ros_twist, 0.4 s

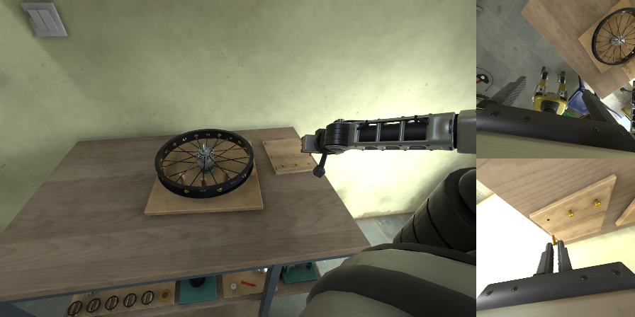R 387 -607 84, 52 -48 -71, 69 72 2, 9. L 401 48 510, 0 0 -100, 0 -100 0, 110. Base. Head -39 39. Camera 106 -54 505, 60 -49 -63, -63 -77 0

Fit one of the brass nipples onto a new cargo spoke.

right_twist: {linear: {x: 0.050, y: 0.183, z: 0.116}, angular: {x: 0.53, y: -0.61, z: -0.97}}
right_gripper: {position: 0.000}
left_twist: {linear: {x: 0.000, y: 0.000, z: 0.000}, angular: {x: 0.00, y: 0.00, z: 0.00}}
left_gripper: {position: 0.110}
cmd_vel: {linear: {x: 0.000, y: 0.000}, angular: {z: 0.000}}
head: {pan: 0.00, tilt: 0.00}
